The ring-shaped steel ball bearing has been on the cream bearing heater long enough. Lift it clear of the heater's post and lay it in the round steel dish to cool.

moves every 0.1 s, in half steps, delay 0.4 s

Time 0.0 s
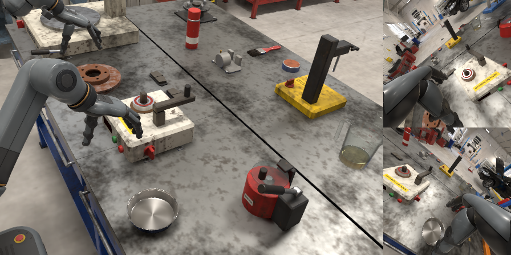C539 R458643417500600500585500552096t517487622i529606624m506607625r482607621e392654353 L418639518500600500415500447096t517513622i529394623m506393625r482393621e334610570

hold
R500502510
R501506528500498500500
R502510552500494500500
R502514576500492500500
R505516592500488500500
R505518602500484500500
R505520604502484500500
R505524606502482498500
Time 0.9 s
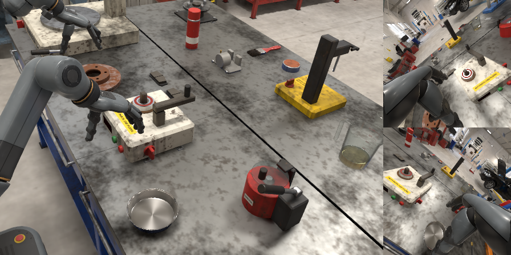C539 R459645425500600500584500554096t517487622i529606623m506607625r482607621e394651353 L418639517500600500415500447096t517513622i529394623m506393625r482393621e334610570

R507522604504482498500e543454539
R509520602504480500500
R509518604504480500500
R511520606502480500500
R509520608502480500500
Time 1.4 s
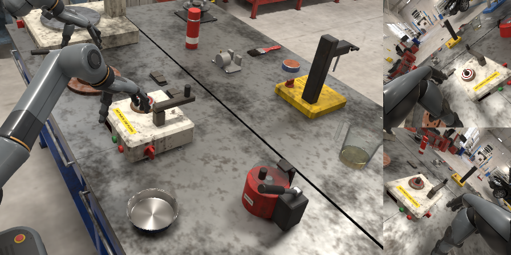C539 R460650452500600498575501566096t517487622i529606623m506607625r482607621e403635358 L418639518500600500415500447096t517513622i529394623m506393625r482393621e334610570

R503522610502480498500
R501522610502480498500
R503522608502482498500
R505524606502484498500
R505530606502486500500
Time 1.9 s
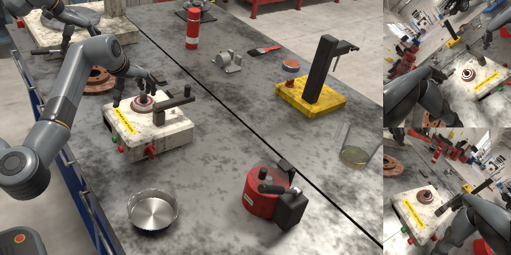C539 R463656479499600499562501578096t517487622i529606623m506607625r482607621e420639378 L418640518500600500415500447096t517513622i529394623m506393625r482393621e334610570

R505540602502490500500
R503550596502494498500
R503562580
R502574560
R503580534
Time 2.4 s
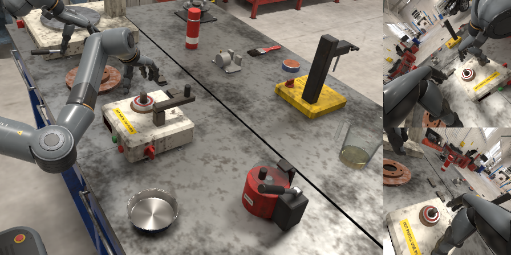C539 R465663508499600500550501587096t517487622i529606623m506607625r482607621e428645403 L418640518500600500415500447096t517513622i529394623m506393625r482393621e334610570

R502578512
R502566502
R500554500
R498540500
R498528500
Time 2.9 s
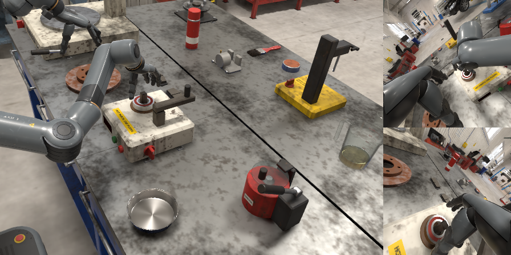C539 R466681524500600500548500588096t517487622i529606623m506607625r482607621e428652418 L418640518500600500415500447096t517513622i529394623m506393625r482393621e334610570

R500514500
hold
hold
Rm500499500
Rt500505502i499494501m500494500r501494500
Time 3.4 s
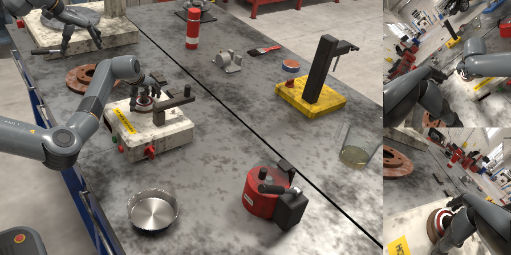C539 R466692524500600500548500588096t517487622i529606623m506607625r482607621e426658417 L418639518500600500415500447096t517513622i529394623m506393625r482393621e334610570

Rt500511502i499489501m500488500r501488500
Ri499489501m500488500r501488500
Rt500511500i499488500m500488500r501489500
Rt500510500i499488500m500488500r501488500
Rt500510500i500501500m500501500r501488500
Rt500504500i500501500m500501500r500495500
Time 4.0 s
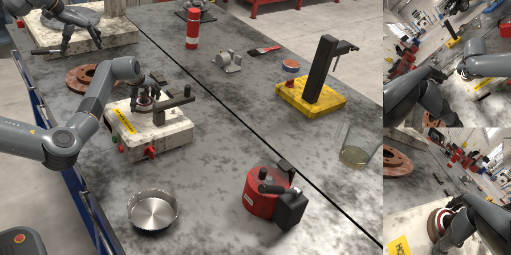C539 R466693524500600500548500588087t517494624i528597625m506599625r483598621e426658417 L418640518500600500415500447096t517513622i529394623m506393625r482393621e334610570

Rt500514500i500493500m500497499
Rt501526498i499483499m500490499r500499500
Rt502534496i498479499m500488499r500495500
hold
Rt503536494i498479499m500487499
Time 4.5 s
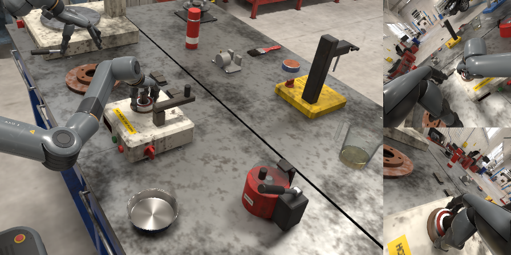C539 R466693524500600500548499588070t517505624i528591625m506592625r484585621e426658417 L418639518500600500415500447096t517513622i529394623m506393625r482393621e334610570

Rr500495499
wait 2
R500488500
R500472498
R500454498
R498442498
R498430498
R500424498e512462504
R503424482
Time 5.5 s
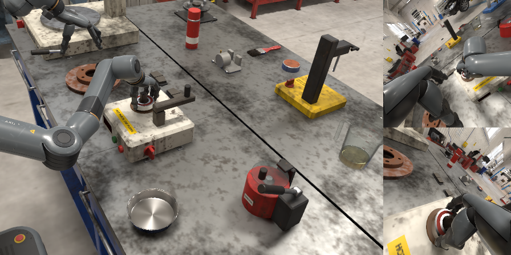C539 R466691524500600500548500588066t517507624i527589625m506590624r484583621e426657417 L418640518500600500415500447096t517513622i529394623m506393625r482393621e334610570

R507426456
R512442426
R515466403500504500500
R517486393498506500500
R517494393498508502500
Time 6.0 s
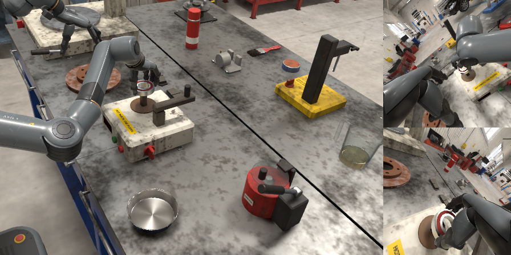C539 R466674522500600500548500588066t517507624i527589625m506590624r484583621e428650417 L418640518500600500415500447096t517513622i529394623m506393625r482393621e334610570

R519500393500510502500
R519502395500512500500
R519500393498512500500e467478413
R517496393498512500500
R517496395500512500500
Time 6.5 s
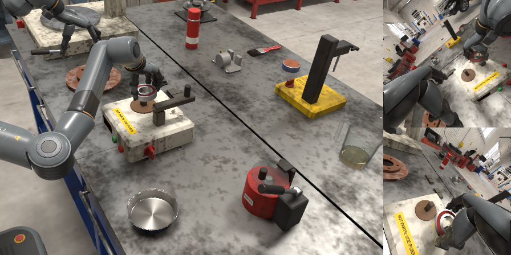C539 R470665498500600500552500586066t517507624i527589625m506590624r484583621e427647397 L418640517500600500415500448096t517513622i529394623m506393625r482393621e334610570

R517500395500512502500
R517500397498514502500
R519500397498514500500
R517502397500512500500
R515506399500512500500
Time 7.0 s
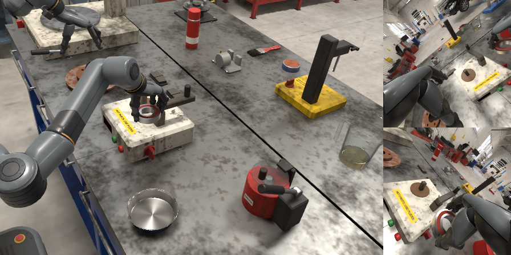C539 R475665469501600501561499579066t517507624i527588625m506590624r484583621e417642374 L418640518500600500415500447096t517513622i529394623m506393625r482393621e334610570

R513516404498512500500e451478462
R513528406498510500500e459522467
R513546410498510500500
R513560420498510500500
R508576438498508500500
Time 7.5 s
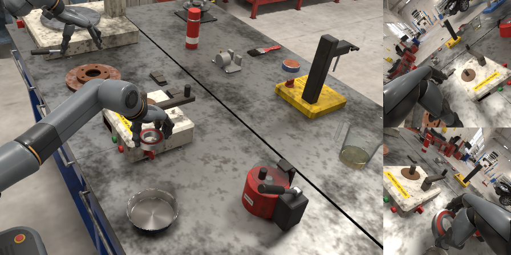C539 R480667442500600501570499571066t517507624i527588625m506590624r484583621e402630357 L418640518500600500415500447096t517513622i529394623m506393625r482393621e334610570

R505584460
R501580482500502500500
R500568494
R500550500
R498532500e500504502
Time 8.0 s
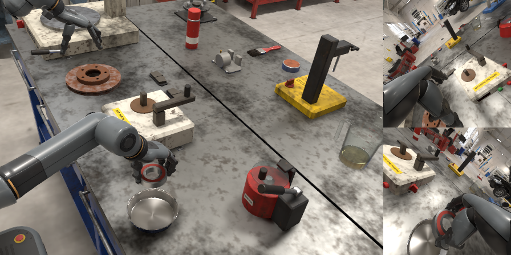C539 R483681420500600500576499565066t517507624i527588625m506590624r484583621e392639350 L418639517500600500415500447096t517513622i529394623m506393625r482393621e334611570

R496518500
hold
hold
hold
hold
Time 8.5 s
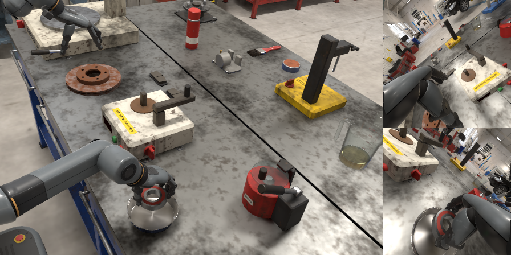C539 R483698417500600500576500565066t517507624i527588625m506590624r484583621e391645350 L418640518500600500415500447096t517513622i529394623m506393625r482393621e334610570

R500496500
R500498500
R498510500
R496524500
R496538498
R498544498
R498542498
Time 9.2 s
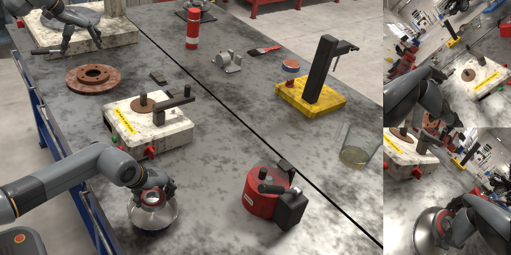C539 R483699417500600500576500564066t517507624i527588625m506590624r484583621e391645350 L418640518500600500415500447096t517513622i529394623m506393625r482393621e334610570

R500534500
R500524502
R500516502
R498506500
hold
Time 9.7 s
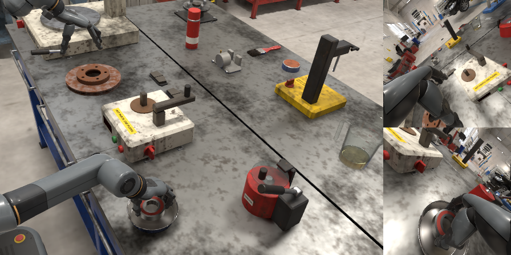C539 R483709416500600500576500564066t517507624i527588625m506590624r484583621e390650351 L418640518500600500415500447096t517513622i529394623m506393625r482393621e334610570

hold
hold
R500502500t501518499i500490500m500493500r500498500
R500500500t500501500i500499500m500499500r500499500
Rt500499500i500501500m500501500r500501500
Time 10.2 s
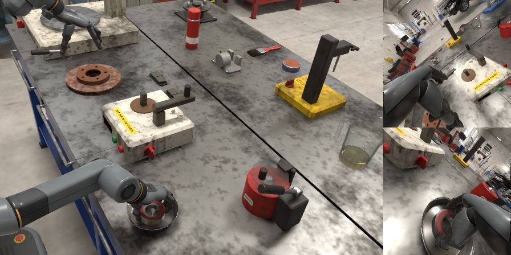C539 R483713417500600500576500565066t517507624i527588625m506590624r484583621e390652351 L418640518500600500415500447096t517513622i529394623m506393625r482393621e334610570

Rt500499500i500502500m500502500r500502500
R498498500t500499500i500502500m500502500r500503500
R498494500t500498500i500503500m500503500r500503500
R500484502t500490500i501508500m500508500r499513500
R500472502t500492500i501508500r499514500
R498452502i500504500m500504500r499509500
R498436500m500499500
R500420500r500499500
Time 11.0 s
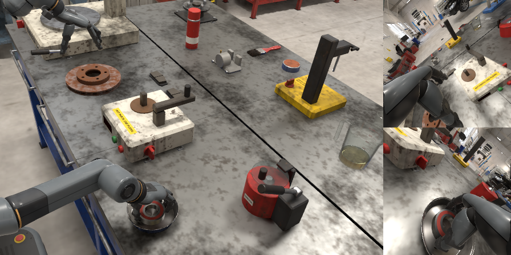C539 R483713417500600500576500564072t517503624i528591625m506593625r484586621e390652351 L418640518500600500415500447096t517513622i529394623m506393625r482393621e334610570

R500410500i500499500
R500412500
R500426498t500501500
R502442500
R502458500
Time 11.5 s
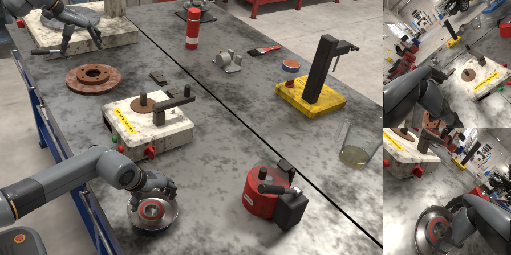C539 R482699417501600500576499564086t517496624i528598625m506598625r483598621e390646350 L418640518500600500415500447096t517513622i529394623m506393625r482393621e334610570

R500478500
hold
R500500500
R500500500
hold
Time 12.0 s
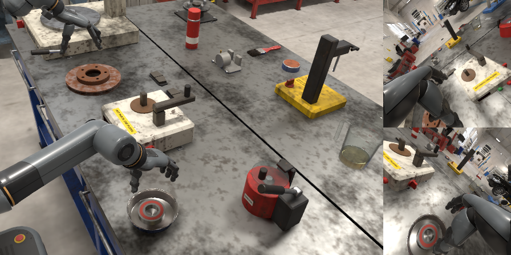C539 R483681417501600500576499565085t517496624i528597625m506598625r483598621e391640350 L418639518500600500415500447096t517513622i529394623m506393625r482393621e334610570

hold
hold
hold
hold
hold
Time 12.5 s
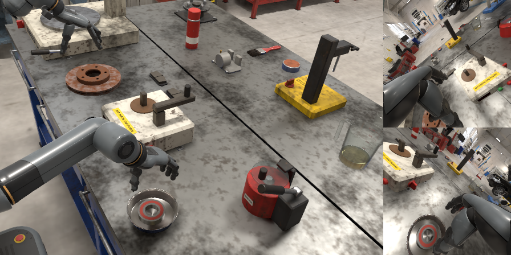C539 R483680417500600500576499565084t517496624i528597625m506598625r483598621e391640350 L418639518500600500415500447096t517513622i529394623m506393625r482393621e334610570

hold
hold
hold
hold
hold
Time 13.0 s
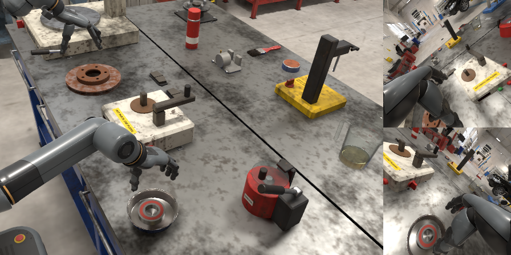C539 R483680417500600500576499565084t517496624i528597625m506598625r483598621e391640350 L418639518500600500415500447096t517513622i529394623m506393625r482393621e334610570

done
